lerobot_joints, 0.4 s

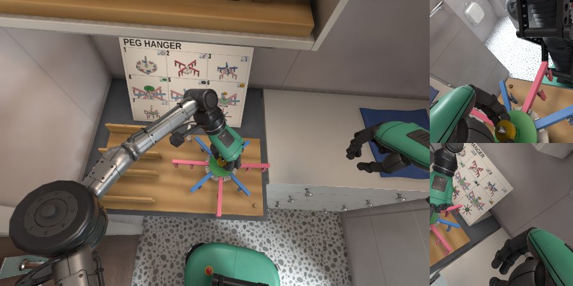R joints 108 49 -89 115 -97 68 -140, 450 -67 360, -1 0 -100, 86 50 0, 10, tips 15 34 124, 24 59 125, 7 59 125, -10 40 66, -21 39 59. L joints 85 46 -97 75 125 -80 -96, 466 197 147, -1 2 -100, 48 88 2, 23, tips 15 -28 125, 24 -65 126, 7 -65 126, -10 -43 56, -22 -42 51. Torso joints 397. Base. Camera 256 215 747, 40 2 -92, 18 -98 6
{"right_j1.pos": 107.7, "right_j2.pos": 48.8, "right_j3.pos": -89.0, "right_j4.pos": 115.3, "right_j5.pos": -96.8, "right_j6.pos": 68.5, "right_j7.pos": -139.5, "right_grip.pos": 10, "right_thumb_x.pos": 15.4, "right_thumb_y.pos": 34.5, "right_thumb_z.pos": 124.4, "right_index_x.pos": 23.8, "right_index_y.pos": 59.4, "right_index_z.pos": 125.1, "right_middle_x.pos": 6.7, "right_middle_y.pos": 59.0, "right_middle_z.pos": 125.2, "right_ring_x.pos": -10.0, "right_ring_y.pos": 40.1, "right_ring_z.pos": 66.0, "right_little_x.pos": -21.5, "right_little_y.pos": 38.7, "right_little_z.pos": 59.3, "left_j1.pos": 84.5, "left_j2.pos": 45.6, "left_j3.pos": -97.2, "left_j4.pos": 74.8, "left_j5.pos": 125.5, "left_j6.pos": -80.5, "left_j7.pos": -96.2, "left_grip.pos": 24, "left_thumb_x.pos": 15.3, "left_thumb_y.pos": -27.6, "left_thumb_z.pos": 124.5, "left_index_x.pos": 23.9, "left_index_y.pos": -64.9, "left_index_z.pos": 125.6, "left_middle_x.pos": 6.5, "left_middle_y.pos": -65.5, "left_middle_z.pos": 125.6, "left_ring_x.pos": -9.7, "left_ring_y.pos": -43.2, "left_ring_z.pos": 55.7, "left_little_x.pos": -21.9, "left_little_y.pos": -41.6, "left_little_z.pos": 51.3, "t1.pos": 396.7, "forward.pos": 0.0, "left.pos": 0.0, "turn_left.pos": 0.0}

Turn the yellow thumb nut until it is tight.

{"right_j1.pos": 107.7, "right_j2.pos": 48.7, "right_j3.pos": -89.1, "right_j4.pos": 115.4, "right_j5.pos": -96.9, "right_j6.pos": 68.5, "right_j7.pos": -139.4, "right_grip.pos": 10, "right_thumb_x.pos": 15.4, "right_thumb_y.pos": 34.3, "right_thumb_z.pos": 124.4, "right_index_x.pos": 23.7, "right_index_y.pos": 58.9, "right_index_z.pos": 125.0, "right_middle_x.pos": 6.7, "right_middle_y.pos": 59.1, "right_middle_z.pos": 125.3, "right_ring_x.pos": -10.2, "right_ring_y.pos": 40.2, "right_ring_z.pos": 65.8, "right_little_x.pos": -21.0, "right_little_y.pos": 38.7, "right_little_z.pos": 59.6, "left_j1.pos": 85.4, "left_j2.pos": 54.1, "left_j3.pos": -98.8, "left_j4.pos": 85.3, "left_j5.pos": 124.1, "left_j6.pos": -65.4, "left_j7.pos": -77.1, "left_grip.pos": 29, "left_thumb_x.pos": 15.3, "left_thumb_y.pos": -24.1, "left_thumb_z.pos": 124.6, "left_index_x.pos": 24.1, "left_index_y.pos": -68.5, "left_index_z.pos": 125.6, "left_middle_x.pos": 6.6, "left_middle_y.pos": -69.1, "left_middle_z.pos": 125.3, "left_ring_x.pos": -9.8, "left_ring_y.pos": -42.6, "left_ring_z.pos": 55.7, "left_little_x.pos": -21.3, "left_little_y.pos": -40.8, "left_little_z.pos": 52.0, "t1.pos": 397.2, "forward.pos": 0.0, "left.pos": -0.1, "turn_left.pos": 0.0}
